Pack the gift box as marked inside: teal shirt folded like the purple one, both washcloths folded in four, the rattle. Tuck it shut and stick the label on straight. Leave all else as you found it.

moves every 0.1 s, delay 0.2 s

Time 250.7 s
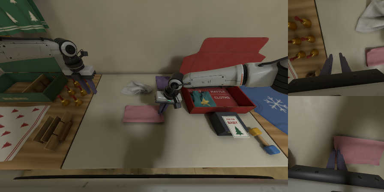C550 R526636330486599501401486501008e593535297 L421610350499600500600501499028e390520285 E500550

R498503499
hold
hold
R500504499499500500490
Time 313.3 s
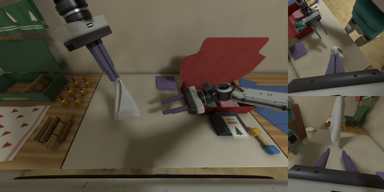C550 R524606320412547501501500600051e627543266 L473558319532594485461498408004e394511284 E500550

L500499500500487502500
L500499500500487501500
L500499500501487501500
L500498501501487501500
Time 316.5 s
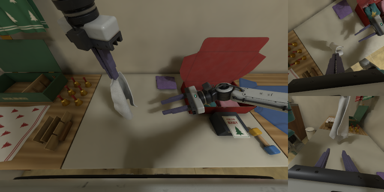C550 R524606320412547501501500600051e627543266 L474556320507598516593499464004e401491277 E500550

L501500499499488501500
L501499500499489501500
L500499500499492501500
L500500500499494500500
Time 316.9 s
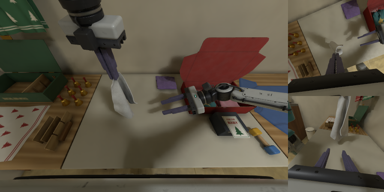C550 R524606320412547501501500600051e627543266 L474556320503599515598500482004e404489277 E500550

L500500500500497500500
hold
hold
hold
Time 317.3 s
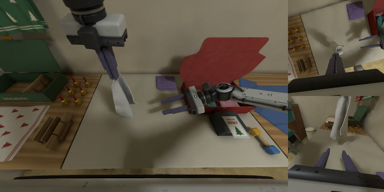C550 R524606320412547501501500600051e627543266 L474556320501599514599500489004e405488278 E500550

hold
hold
hold
hold
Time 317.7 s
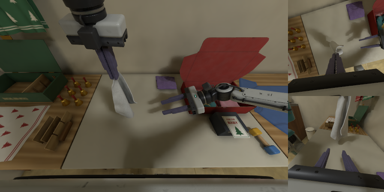C550 R524606320412547501501500600051e627543266 L474556320501599514599500489004e405488278 E500550

L500500500500499500500
hold
hold
hold
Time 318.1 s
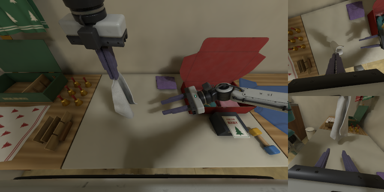C550 R524606320412547501501500600051e627543266 L474556320501599514599500489004e405488278 E500550

hold
hold
hold
hold
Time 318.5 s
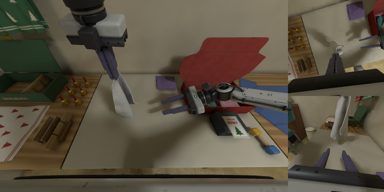C550 R524606320412547501501500600051e627543266 L474556320501599514599500489004e405488278 E500550

hold
hold
hold
hold
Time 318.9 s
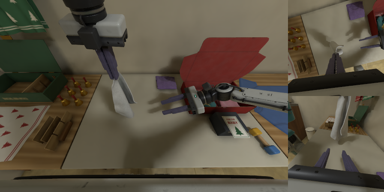C550 R524606320412547501501500600051e627543266 L474556320501599514599500489004e405488278 E500550

hold
hold
hold
hold
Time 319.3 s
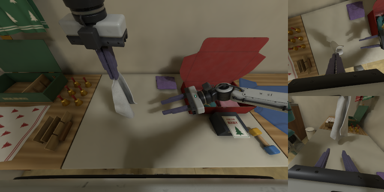C550 R524606320412547501501500600051e627543266 L474556320501599514599500489004e405488278 E500550

hold
hold
R494497501500500501503
R488494503500500503493
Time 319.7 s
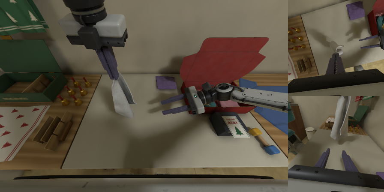C550 R524606320412547501501500600051e627543266 L474556320501599514599500489004e405488278 E500550

R482492504500500504500
R477491505500500505489
R475491506500500505500
R476493506500500505488
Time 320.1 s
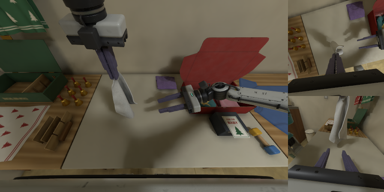C550 R516603321409542501501500600049e624545270 L474556320501599514599500489004e405488278 E500550

R477494505500500505500
R477495504500500505496
R477497504500500505500
R477499503500500504500
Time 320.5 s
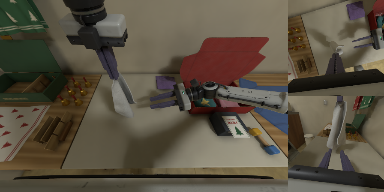C550 R506600324406535500500500600033e619549275 L474556320501599514599500489004e405488278 E500550

R478500502
R480502501500501501500
R485503500
R489503499500500500503
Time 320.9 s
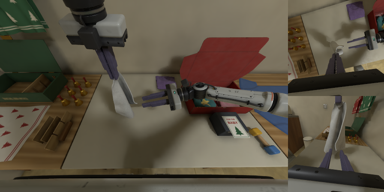C550 R496600325405531500500500600033e614553280 L474556320501599514599500489004e405488278 E500550

hold
hold
hold
R500500500500500500496
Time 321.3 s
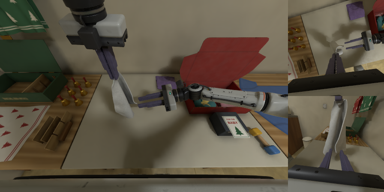C550 R493601324405531500500500600035e613554281 L474556320501599514599500489004e405488278 E500550

hold
hold
R500500500500500500505
R500500500500500500515
R499500500500501500500
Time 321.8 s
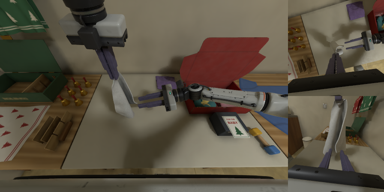C550 R493601324405531500500500600031e613554281 L474556320501599514599500489004e405488278 E500550

R497501501500502500500
R494502502500504500500
R491502502500506500485
R490502502501507500500
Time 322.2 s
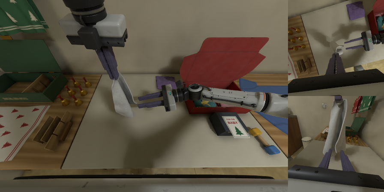C550 R492601325405531503503500600046e613554281 L474556320501599514599500489004e405488278 E500550

R490503502501507500500
R490503502500507500500
R490502502500507500500
R491502502500506500500
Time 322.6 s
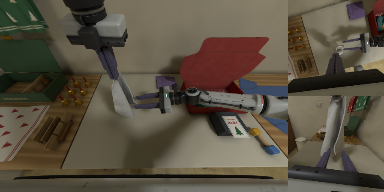C550 R488602326406531512513499599038e612556281 L474556320501599514599500489004e405488278 E500550

R493501501500505501500
R496501501
R499500500500501500500
R500500500
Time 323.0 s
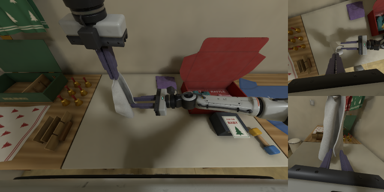C550 R484603326407530520521500598031e611557281 L474556320501599514599500489004e405488278 E500550

hold
hold
R500500500500500500485
hold
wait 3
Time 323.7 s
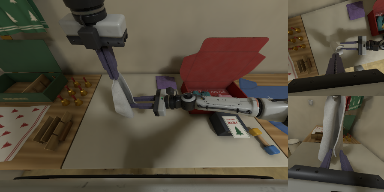C550 R484603326407531521522500598031e611557282 L474556320501599514599500489004e405488278 E500550

hold
hold
hold
hold
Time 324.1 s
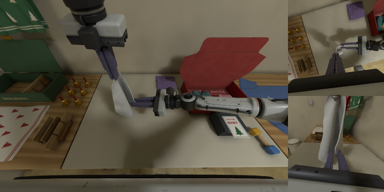C550 R484603326407531521522500598016e611557282 L474556320501599514599500489004e405488278 E500550

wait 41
R500500500500500500492
R500500500500500500492
R500500500500500500492
hold
hold
R500500500500500500495
hold
hold
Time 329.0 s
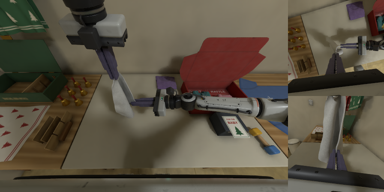C550 R484603326407531521522500598003e611557282 L474556320501599514599500489004e405488278 E500550

hold
hold
hold
hold
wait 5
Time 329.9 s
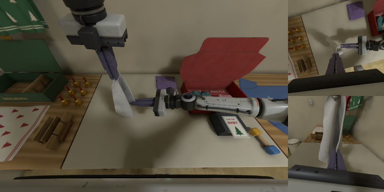C550 R484603326407531521522500598003e611557282 L474556320501599514599500489004e405488278 E500550

hold
R504499501500500498500 L500500501501503500500
R508497502500499496500 L499500502501506500500
R512496502499498494500 L499500503502509499500
R515495503498498492500 L499499504503512499500e492503497
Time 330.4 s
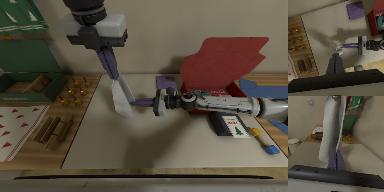C550 R485603327408532521522499598003e611553282 L474556320502599515599500486004e404489278 E500550

R516493503498498492500 L499499504503513499500e492503497
R516492503498498492500 L499499504503513499500e492505498
R515492503498498492500e497460504 L500500504503513499500e492506499
R515492503499498491500e495461503 L499500504503513499500
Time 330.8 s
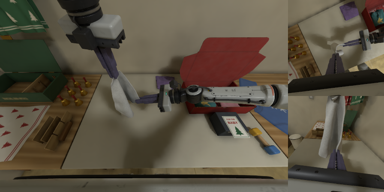C550 R492600328411542517519500598003e612538284 L473555322506598518595500469004e401491277 E500550

R515492503499498491500e495465501 L499501504502513499500
R516492502499498492500e495468499 L500501504502513498500
R516490503499498492500e494469498 L500502505503513498500
R516489502499498491500 L499504504503514498500
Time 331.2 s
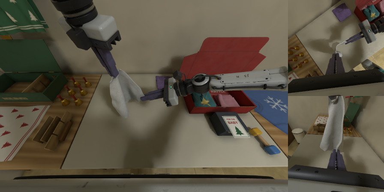C550 R499596329417554514516499599003e611523284 L473556323511597520587500451004e397494277 E500550

R516488502499498491500 L499505504503513498500
R515488502498498492500 L499506504502513498500
R515488503498498492500 L501506504502513498500
R514488503499498492500e497483494 L501505505502513498500
